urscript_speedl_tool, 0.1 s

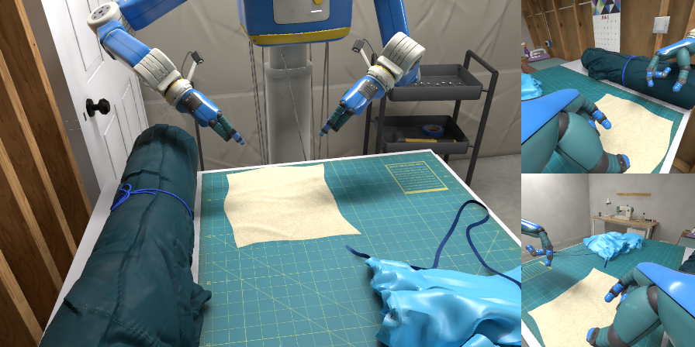R -81 413 833, 58 78 23, 38 -1 -92, 29, tips 15 17 124, 16 77 125, 6 43 74. L 131 412 855, -57 78 24, 39 1 92, 29, tips 15 -16 124, 15 -77 125, 6 -44 74. Camera 547, -3 53 85, 100 5 0

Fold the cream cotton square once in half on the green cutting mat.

speedl(in_tool([-0.024, -0.010, 0.054, 0.14, -0.41, -0.42]), a=5) # right
rq_move(178) # right
set_thumb([0.000, 0.000, 0.000]) # right
set_index([0.000, 0.000, 0.000]) # right
set_middle([0.000, 0.000, 0.000]) # right
speedl(in_tool([-0.015, 0.004, 0.059, -0.07, -0.37, 0.27]), a=5) # left
rq_move(178) # left
set_thumb([0.000, 0.000, 0.000]) # left
set_index([0.000, 0.000, 0.000]) # left
set_middle([0.000, 0.000, 0.000]) # left
